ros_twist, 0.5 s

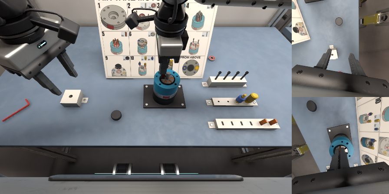R 393 -51 152, -1 0 -100, 100 2 -1, 3. L 313 199 192, 0 0 -100, -93 36 0, 50. Base. Head 0 57. Camera 110 0 437, 54 0 -84, 0 -100 0

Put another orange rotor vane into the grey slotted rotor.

right_twist: {linear: {x: 0.000, y: 0.000, z: -0.006}, angular: {x: 0.00, y: 0.00, z: 0.00}}
right_gripper: {position: 0.000}
left_twist: {linear: {x: 0.000, y: 0.000, z: 0.000}, angular: {x: 0.00, y: 0.00, z: 0.00}}
left_gripper: {position: 0.050}
cmd_vel: {linear: {x: 0.000, y: 0.000}, angular: {z: 0.000}}
head: {pan: 0.00, tilt: 0.00}
